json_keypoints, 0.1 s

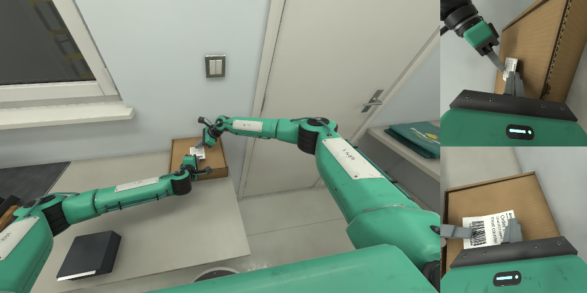R 736 24 101, 14 69 -71, 99 -9 10, 0. L 638 27 102, 88 -27 -39, -41 0 -91, 0. Base. Camera 138 -12 647, 72 -11 -69, -15 -99 0
{"right": {"points": [719.6, -58.6, 186.1, 726.1, 24.8, 99.5, 745.9, 22.9, 101.5]}, "left": {"points": [532.3, 59.5, 149.3, 633.7, 27.4, 93.0, 642.0, 27.4, 111.5]}, "base": [0.0, 0.0, 0.000]}

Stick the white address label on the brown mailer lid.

{"right": {"points": [718.8, -59.1, 185.0, 723.7, 24.4, 98.2, 746.4, 22.3, 100.5]}, "left": {"points": [532.3, 59.5, 149.3, 633.6, 27.4, 92.6, 642.2, 27.4, 111.8]}}
